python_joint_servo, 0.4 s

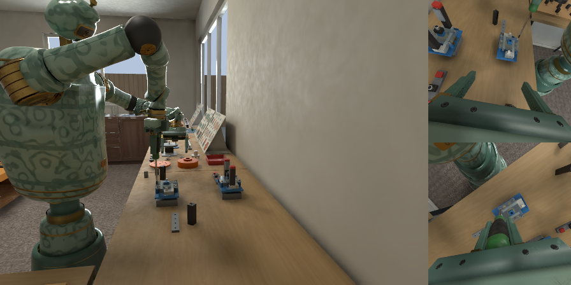R joints 121 7 -119 113 128 -66 128, 339 3 997, -7 3 -100, 29 96 1, 29. L joints 45 71 -56 109 132 -69 -51, 397 242 940, 0 -71 -71, -100 0 0, 100. Torso joints 353. Base. Camera 455 -958 1216, 11 97 -20, 99 -11 1
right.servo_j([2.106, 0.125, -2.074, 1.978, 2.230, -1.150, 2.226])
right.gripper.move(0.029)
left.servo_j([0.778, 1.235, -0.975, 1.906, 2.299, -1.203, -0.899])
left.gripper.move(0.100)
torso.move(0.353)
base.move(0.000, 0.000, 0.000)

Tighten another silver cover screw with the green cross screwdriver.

right.servo_j([1.985, 0.137, -1.959, 1.941, 2.220, -1.381, 1.588])
right.gripper.move(0.000)
